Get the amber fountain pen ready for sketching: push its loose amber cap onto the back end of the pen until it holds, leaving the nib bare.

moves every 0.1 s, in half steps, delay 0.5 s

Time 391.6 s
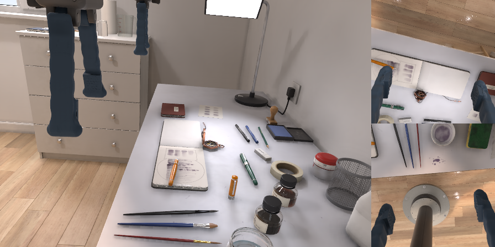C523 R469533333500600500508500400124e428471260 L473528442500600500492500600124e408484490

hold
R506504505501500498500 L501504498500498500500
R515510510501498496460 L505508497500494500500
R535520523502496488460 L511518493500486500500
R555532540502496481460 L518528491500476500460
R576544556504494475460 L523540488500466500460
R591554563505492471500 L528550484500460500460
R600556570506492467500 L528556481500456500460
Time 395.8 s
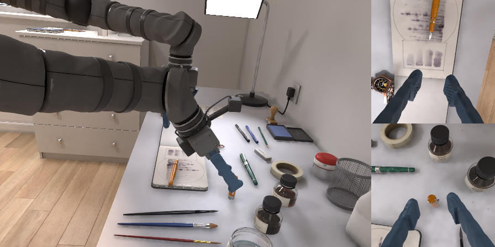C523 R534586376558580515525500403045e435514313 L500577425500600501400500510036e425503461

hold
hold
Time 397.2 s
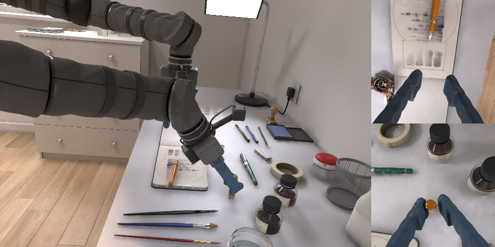C523 R537590376558580515525500403017e434515319 L500577425500600500400500510036e425503461

R480416474530500514500e511470394 L503504417
R471410466539500516500 L504506393
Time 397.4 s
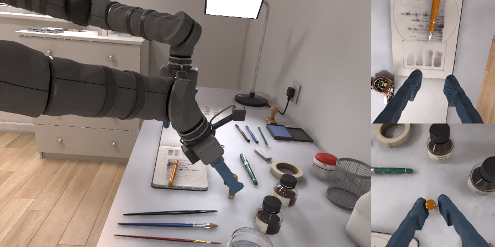C523 R537589376558580515525500403017e434515318 L500577425500600500400500510036e425503461

R467408461542498518500 L505508383
R466408460546498519500 L503520394
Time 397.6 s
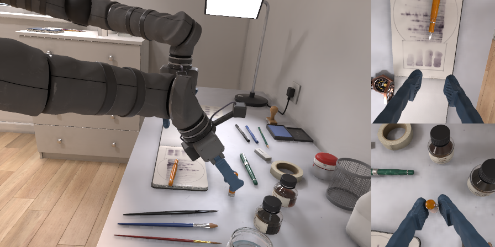C523 R537587376558580516525502403017e434514316 L500577425500600500400500510036e425503461

R467406458546498519500 L502534414
R466406460546498519500 L502552447
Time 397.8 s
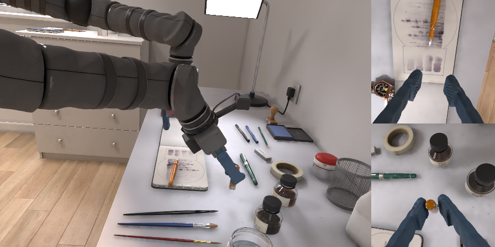C523 R535579375556580522524510403017e436510305 L500577419500600500400500510036e427503456

R465406461546498519500 L501558470
R465414464545498518500 L500552490498500499500
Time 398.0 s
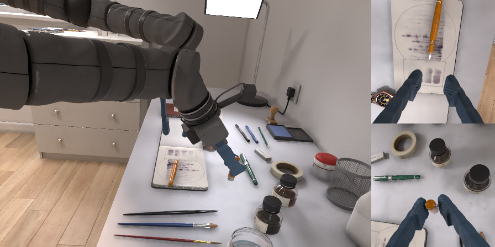C523 R533571372552579531523522405017e436509294 L501577410500600500400500510036e429504449

R468426469540498517500 L501538496
R474446479531498512500
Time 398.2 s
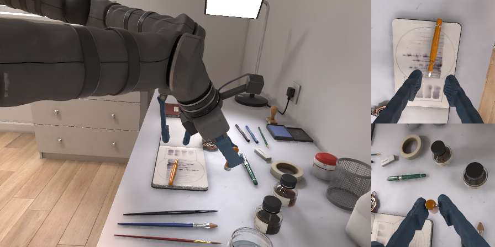C523 R530564368548577541522535409017e435508285 L501579401500600501400500510036e431505442

R478466492522498510500 L502508501
R483488502513500506500
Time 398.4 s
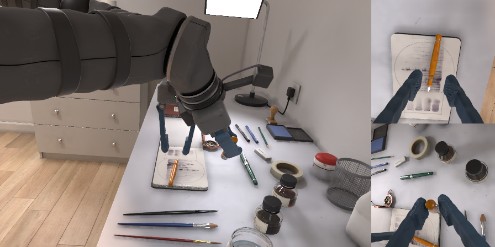C523 R527555365544574551520548414017e433508277 L501584396500600501400500510036e431507438

R491500505
R495504506
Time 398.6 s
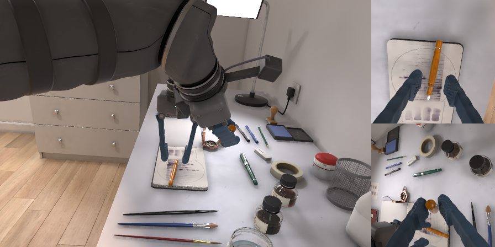C523 R524548362540569561517559421017e431508271 L501588395500600500400500510036e430509437

hold
hold
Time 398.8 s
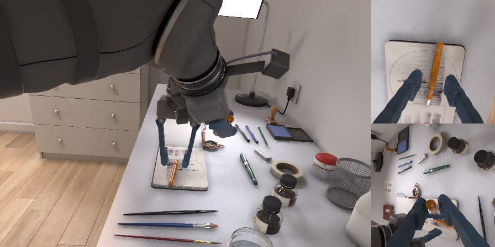C523 R523544360538565566515565426017e430508269 L501589395500600500400500510036e430510437

hold
R500502500 L500502500500500500491
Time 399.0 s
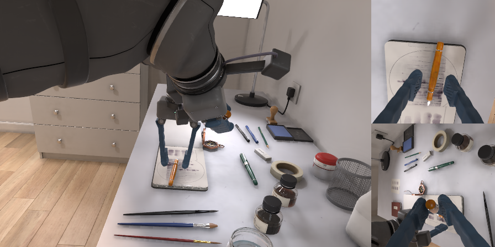C523 R521543360536563569514569429017e429509268 L501590395500600500400500510036e430510437

L498504499
L497508497
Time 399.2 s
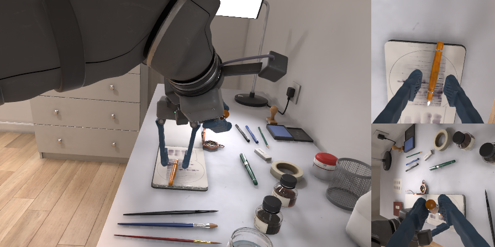C523 R520543360536562569514570430017e429510268 L501590395500600500400500510036e430510437

L498510496
L500512497
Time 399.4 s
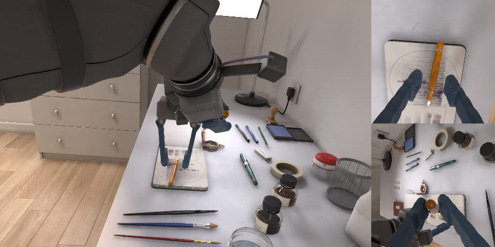C523 R520543361536562569514570430017e429510268 L501590395500600500400500510036e430510437

L500512500
L500512503
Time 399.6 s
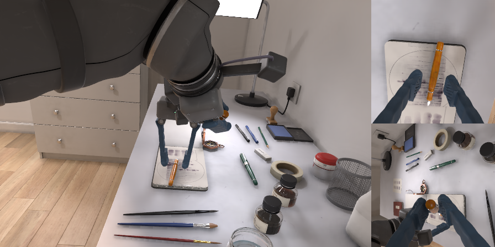C523 R520543361536562569514570430017e429510268 L501590396500600500400500510036e430510437

L500510503
L502512501
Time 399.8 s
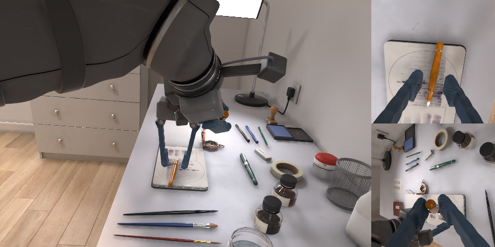C523 R520543361536562569514570430017e429510268 L501590395500600500400500510027e430510437

L501510498
L501510498
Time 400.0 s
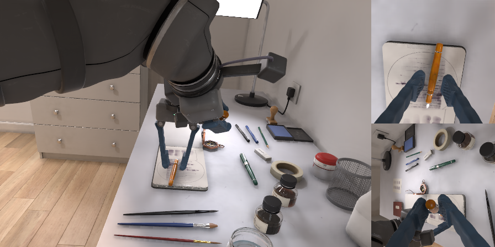C523 R520543361536562569514570430017e429510268 L501592395500600500400500510027e430511436

L500510500
L500510500
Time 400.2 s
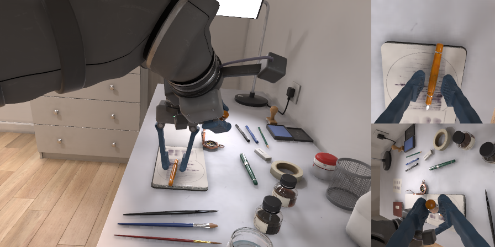C523 R520543361536562569514570430017e429510268 L501592395500600500400500510027e430511436

L500508500
L500506500
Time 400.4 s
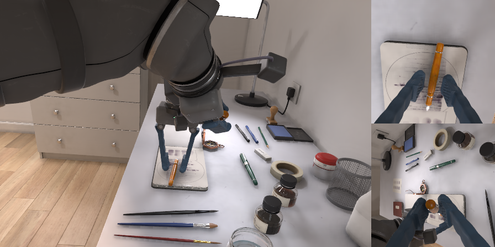C523 R520543361536562569514570430017e429510268 L501594395500600500400500510027e430512435

L500506500
L500506500
